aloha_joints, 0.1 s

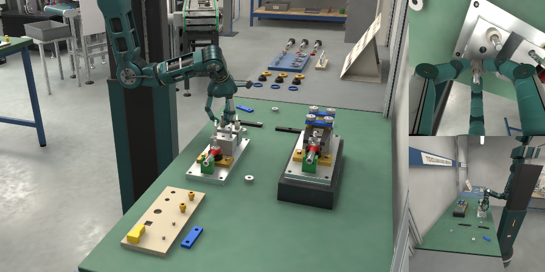R joints -90 1 108 39 -95 114, 10 324 106, -1 1 -100, 96 -27 -1, 22, tips 0 -20 152, 17 10 152, -17 10 152. Torso joints 837. Base. Camera 1375 529 699, -89 -18 -43, -19 98 -2
[-1.569, 0.023, 1.887, 0.681, -1.650, 1.987, 0.15, 0.000, -0.020, 0.152, 0.017, 0.010, 0.152, -0.017, 0.010, 0.152, 0.837, 0.000, 0.000, 0.000]

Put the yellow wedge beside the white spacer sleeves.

[-1.569, 0.031, 1.924, 0.683, -1.685, 2.015, 0.16, 0.000, -0.019, 0.152, 0.018, 0.010, 0.152, -0.017, 0.010, 0.152, 0.837, 0.000, 0.000, 0.000]
